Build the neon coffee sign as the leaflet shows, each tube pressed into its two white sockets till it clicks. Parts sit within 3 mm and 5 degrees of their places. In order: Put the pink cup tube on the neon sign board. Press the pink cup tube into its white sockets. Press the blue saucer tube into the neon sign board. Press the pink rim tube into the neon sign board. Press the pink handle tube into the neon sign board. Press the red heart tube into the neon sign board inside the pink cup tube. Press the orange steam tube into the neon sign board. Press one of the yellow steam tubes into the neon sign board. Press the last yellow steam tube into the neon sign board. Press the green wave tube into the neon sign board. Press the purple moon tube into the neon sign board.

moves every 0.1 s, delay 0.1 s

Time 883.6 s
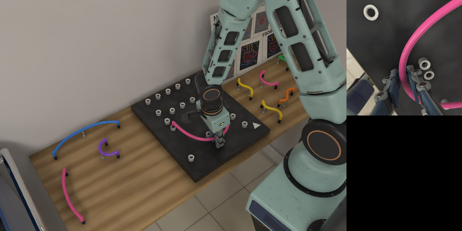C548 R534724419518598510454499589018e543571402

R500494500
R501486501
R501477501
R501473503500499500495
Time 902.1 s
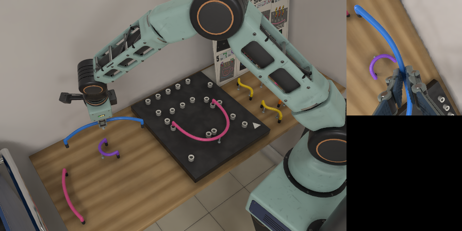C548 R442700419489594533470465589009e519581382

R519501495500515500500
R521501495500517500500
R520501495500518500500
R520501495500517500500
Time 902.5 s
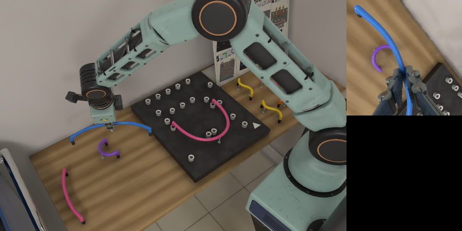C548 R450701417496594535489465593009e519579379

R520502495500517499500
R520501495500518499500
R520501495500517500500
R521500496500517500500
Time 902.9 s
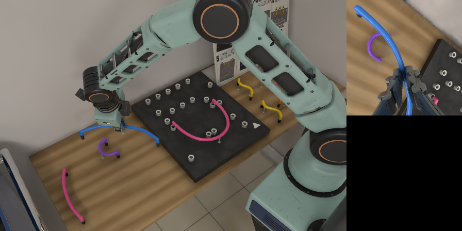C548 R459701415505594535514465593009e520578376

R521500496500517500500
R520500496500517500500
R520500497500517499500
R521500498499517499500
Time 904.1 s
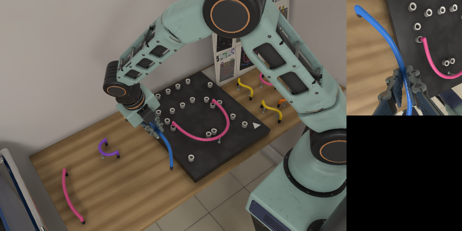C548 R486702411528594521575465556009e524574374

R522501501500517500500
R523501501500517500500
R522501501500517500500
R522501501499517499500
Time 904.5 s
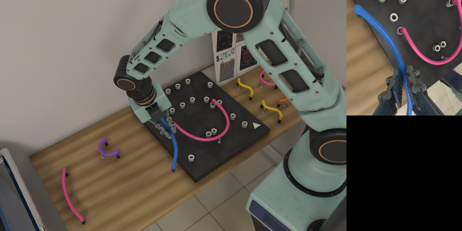C548 R496702412532594513587465534009e526572376

R521501501499517500500
R521501502500517500500
R522501502500518500500
R522501500500517499500
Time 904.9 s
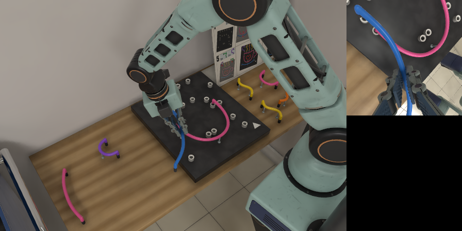C548 R505703413534594504593465511009e528571378

R522500500500517500500
R522499501500517500500
R522499502499517500500
R523500502499517500500
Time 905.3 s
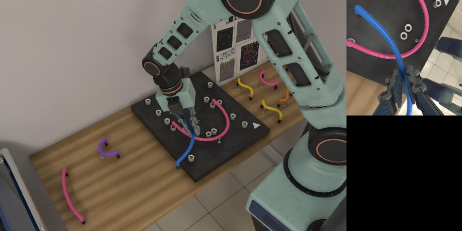C548 R515703413534594495593465486009e532569380

R524500501500517500500
R524500501500517500500
R524501501500517500500
R523501502500517500500
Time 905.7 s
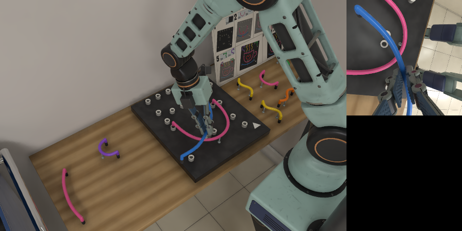C548 R525703413531594486586465463009e536567384

R522501502500517500500
R519501501499517500500
R518501501499517500500
R515501501500517499500
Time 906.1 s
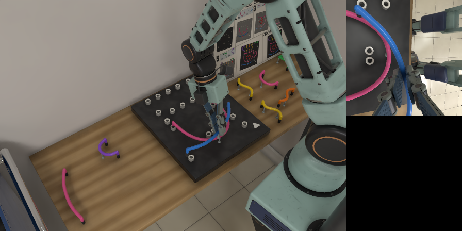C548 R534703414526594477574465442009e540565387

R512504500500516499500
R509513499500512500500
R507521499500508500500
R504523499500504500500
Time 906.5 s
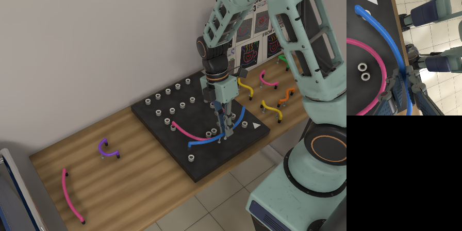C548 R540706414521594472558465427009e542566391

R502520501
R501511501
hold
hold
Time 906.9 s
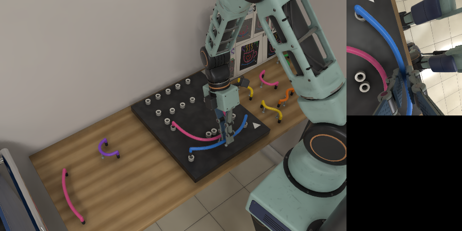C548 R541714414520594471556465425009e538571396

hold
R500500500
R501501500
R502502499501500499500
R502503499
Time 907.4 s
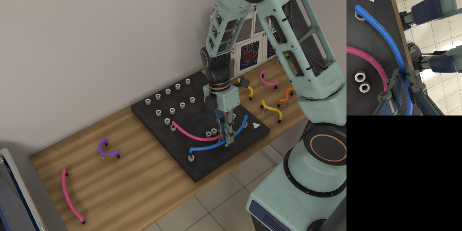C548 R541715414520594471556465425009e538571396

R501503500
R500503500
R500503500
R500503500
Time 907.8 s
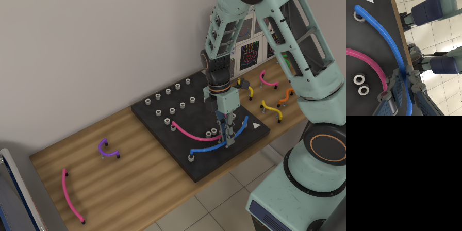C548 R542716414521594472555465424009e537572396

R500503500
R500504500
R501505500
R501504500
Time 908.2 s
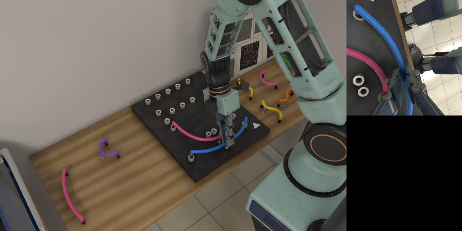C548 R542718414521594472556465425009e537572397

R501503500
hold
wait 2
R500501500
R500502500
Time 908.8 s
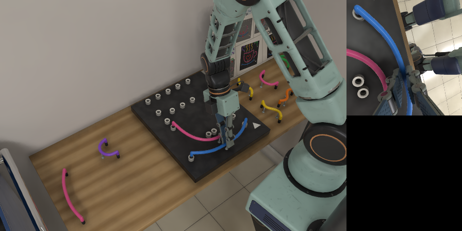C548 R542719414520594472556465425009e536573398

R499502500
R499502500
R500502500
R500503500
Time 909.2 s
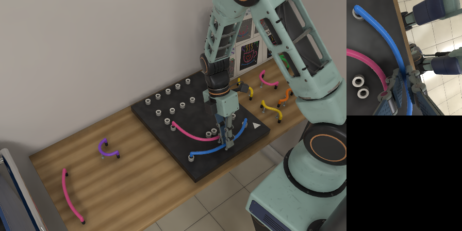C548 R542719414521594472556465425009e536574398

hold
R499504500
R499505500
hold
R499506499
R500507499
R500508499
R500509499
R499500500
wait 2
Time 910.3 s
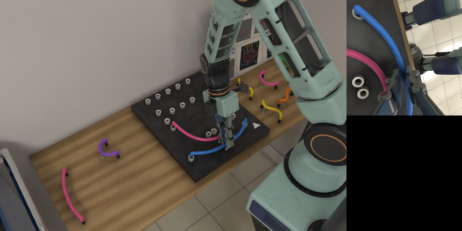C548 R542719414521594472555465425009e535574398

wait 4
R500501501
R500502501
R500503501
R499504501
R500504501500500499500
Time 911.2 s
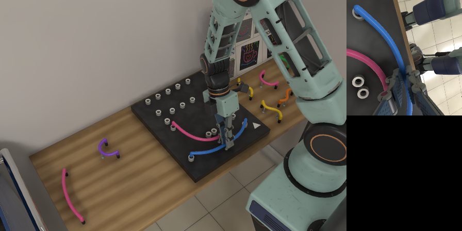C548 R542719414521594472556465424009e535574398

R500505501
R500506501
R500507501499500500500
R500508500
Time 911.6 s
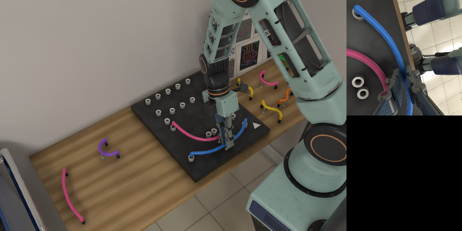C548 R542719414521593471555464425009e535574398

R500509500
R500510500
R500511501
R500512501
R500512501
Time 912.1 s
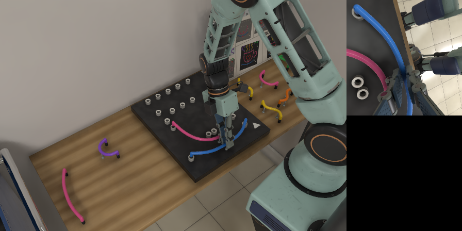C548 R542719414521593470555464425009e535575399

R499511501500500499500
R499511501
hold
hold
